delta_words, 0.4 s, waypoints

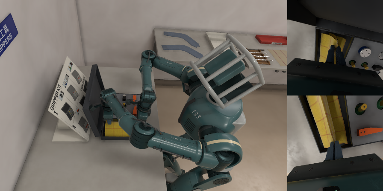R 49 924 699, -17 99 -1, -3 0 100, 2. L -107 921 691, 0 100 0, -3 0 100, 7. Base. Camera 999, 6 71 70, 100 -9 0

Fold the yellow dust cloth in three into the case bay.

R down 14 away 15 tipaway 0 close 2 L left 1 down 15 away 15 cw 1 close 1 B500500500
